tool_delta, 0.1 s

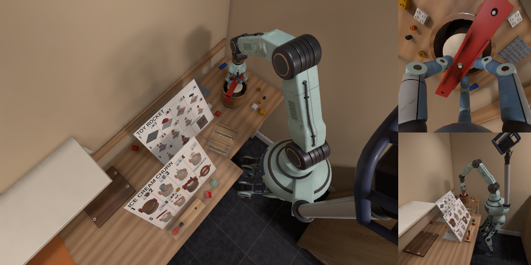R 166 891 679, 3 100 0, -86 3 50, 36, tips 0 -31 147, 20 12 146, -21 13 146. Base. Camera 1861, -4 93 37, 100 4 0

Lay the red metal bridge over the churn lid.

R500500502500500500485t500510497i498493498m501494499 B500500500
